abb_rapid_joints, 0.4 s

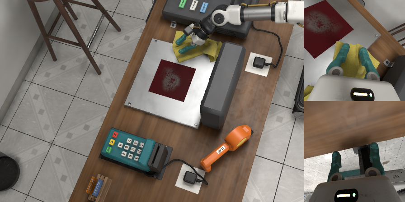R joints -41 21 -9 104 4 55 31, 400 46 53, 0 0 -100, 0 -100 0, 72. L joints 20 73 20 32 122 -34 50, 746 413 48, 63 47 -62, 59 -81 -1, 24. Torso joints 610. Camera 437 1037 1256, 26 -29 -92, -92 -36 -14
T_ROB_R: MoveAbsJ [-41.2,21.2,-8.9,104.2,3.8,54.9,30.7], vmax, fine, tool0;
T_ROB_R: g_MoveTo 72.0;
T_ROB_L: MoveAbsJ [20.1,72.8,19.5,32.2,121.9,-34.4,50.4], vmax, fine, tool0;
T_ROB_L: g_MoveTo 24.0;
Set_torso [610.3];

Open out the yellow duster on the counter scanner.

T_ROB_L: MoveAbsJ [18.8,74.3,17.1,30.4,120.0,-33.3,54.4], vmax, fine, tool0;
